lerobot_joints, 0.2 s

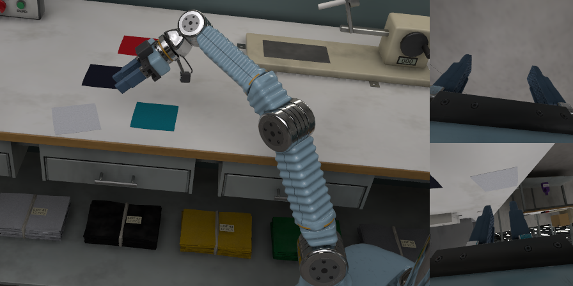R joints 47 4 -44 55 49 76 -62, 242 -757 954, 70 -37 -61, 47 88 0, 28. L joints -28 13 -4 59 -19 115 17, 424 202 956, 0 0 -100, 0 100 0, 94. Torso joints 250. Camera 981 214 1768, -59 -51 -63, -72 69 11
{"right_j1.pos": 47.0, "right_j2.pos": 4.4, "right_j3.pos": -43.8, "right_j4.pos": 54.6, "right_j5.pos": 48.8, "right_j6.pos": 75.9, "right_j7.pos": -62.0, "right_grip.pos": 30, "left_j1.pos": -27.6, "left_j2.pos": 12.6, "left_j3.pos": -3.9, "left_j4.pos": 59.2, "left_j5.pos": -19.3, "left_j6.pos": 115.2, "left_j7.pos": 16.5, "left_grip.pos": 100, "t1.pos": 250.3}

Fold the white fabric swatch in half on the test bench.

{"right_j1.pos": 47.3, "right_j2.pos": 6.6, "right_j3.pos": -43.7, "right_j4.pos": 53.6, "right_j5.pos": 50.1, "right_j6.pos": 75.1, "right_j7.pos": -61.9, "right_grip.pos": 30, "left_j1.pos": -27.6, "left_j2.pos": 12.7, "left_j3.pos": -3.9, "left_j4.pos": 59.1, "left_j5.pos": -19.3, "left_j6.pos": 115.3, "left_j7.pos": 16.5, "left_grip.pos": 100, "t1.pos": 250.2}
